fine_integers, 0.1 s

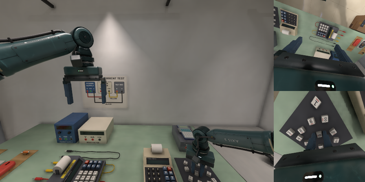R 515 -326 19, 0 0 -100, 54 84 0, 24. L 485 159 407, 0 0 -100, 0 100 0, 110. Base. Camera 123 -5 512, 98 -5 -20, -5 -100 0
51496,-32598,1914,-8758,-30152,-10,2363,48509,15933,40667,29,-31406,12,11000,0,0,0

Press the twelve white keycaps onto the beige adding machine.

51508,-32572,1890,-8863,-30113,-6,936,48492,15942,40675,30,-31407,15,11000,-14,5,0
